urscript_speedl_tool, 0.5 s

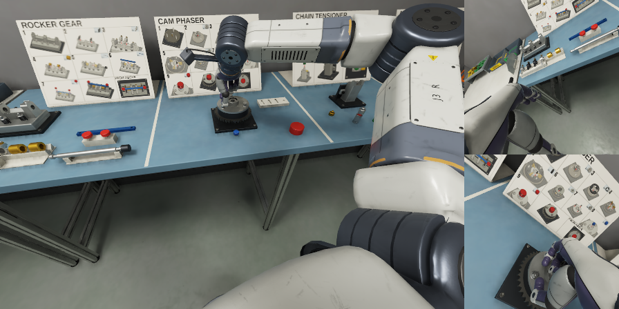R -29 300 531, 0 100 -1, -17 1 99, 11, tips 17 29 107, 18 66 108, 6 44 74, -10 41 66, -21 39 59. L -522 220 18, 0 100 0, 51 0 -86, 96, tips 15 12 123, 21 -106 124, 4 -106 125, -13 -107 122, -28 -104 102. Base. Head -31 46. Camera 384, 0 72 70, 100 0 0

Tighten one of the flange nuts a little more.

speedl(in_tool([0.002, 0.002, 0.019, 0.00, 0.00, -1.16]), a=5) # right
rq_move(224) # right
set_thumb([0.000, 0.000, 0.000]) # right
set_index([0.000, 0.000, 0.000]) # right
set_middle([0.000, 0.000, 0.000]) # right
set_ring([0.000, 0.000, 0.000]) # right
set_little([0.000, 0.000, 0.000]) # right
speedl(in_tool([0.000, 0.000, 0.000, 0.00, 0.00, 0.00]), a=5) # left
rq_move(0) # left
set_thumb([0.000, 0.000, 0.000]) # left
set_index([0.000, 0.000, 0.000]) # left
set_middle([0.000, 0.000, 0.000]) # left
set_ring([0.000, 0.000, 0.000]) # left
set_little([0.000, 0.000, 0.000]) # left
set_base([0.000, 0.000, 0.000])
set_head([0.00, 0.00])
